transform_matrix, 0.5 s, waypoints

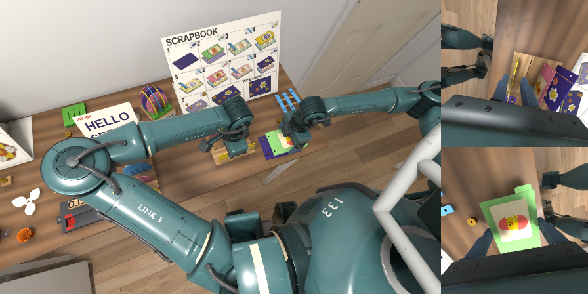R 381 -52 904, 0 0 -100, -99 -11 0, 93. L 344 183 998, 0 0 -100, 98 20 0, 26. Base. Camera 125 271 1596, 35 -10 -93, -17 -98 4
right matrix: 0.114 -0.994 0.002 0.381 -0.994 -0.114 0.001 -0.052 0.000 -0.002 -1.000 0.904; gripper: 0.093
left matrix: -0.197 0.980 0.003 0.344 0.980 0.197 0.002 0.183 0.001 0.003 -1.000 0.998; gripper: 0.026
base: 0.000 0.000 0.000

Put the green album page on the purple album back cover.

right matrix: 0.104 -0.995 0.002 0.380 -0.995 -0.104 0.000 -0.035 0.000 -0.002 -1.000 0.898; gripper: 0.080
left matrix: -0.197 0.980 0.002 0.344 0.980 0.197 0.002 0.183 0.002 0.003 -1.000 0.998
